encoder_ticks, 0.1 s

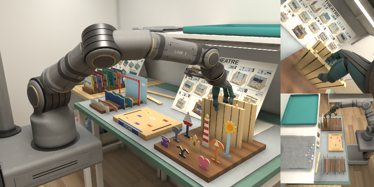R joints 76 54 67 82 -43 38 -10, 559 -250 152, 4 0 -100, 100 0 4, 36, tips 13 15 105, 18 63 106, 3 64 105. Torso joints 519. Base. Camera -119 -738 445, 55 79 -29, 82 -58 -2
2909,2658,2810,2978,1561,2484,1930,36,13,15,105,18,63,106,3,64,105,519,0,0,2048

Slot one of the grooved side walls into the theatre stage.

2909,2658,2810,2978,1561,2484,1930,28,14,22,105,18,58,106,3,58,105,519,0,0,2048
